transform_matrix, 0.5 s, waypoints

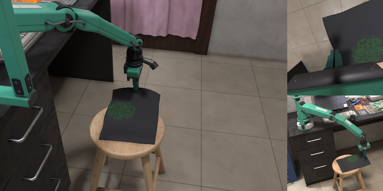R 497 -398 496, 5 -4 -100, -100 1 -5, 2. Camera -514 -565 1260, 78 10 -62, 15 -99 3
matrix: -0.014 -0.998 0.054 0.497 -0.999 0.012 -0.043 -0.398 0.043 -0.055 -0.998 0.496; gripper: 0.002

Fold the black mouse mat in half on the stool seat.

matrix: -0.013 -0.998 0.061 0.500 -0.999 0.010 -0.049 -0.399 0.048 -0.061 -0.997 0.497; gripper: 0.000
